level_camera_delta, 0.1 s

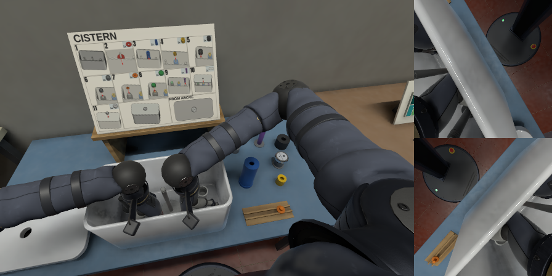R 12 564 211, 72 68 17, -65 73 -18, 89, tips 14 34 127, 24 127 113, 8 147 108, -16 131 110, -35 119 91. L -209 588 163, -60 77 -23, -75 -64 -16, 69, tips 15 -36 124, 25 -137 105, 4 -104 126, -13 -104 122, -28 -101 104. Base. Head -26 49. Camera 670, 0 76 65, 100 0 0

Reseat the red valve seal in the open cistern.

R499498500500500501502t500500500i500500500m492505494r500500501l499501498 L501498501500500499502t501500501i499497497m500500500l500498500 B500500500 E501500
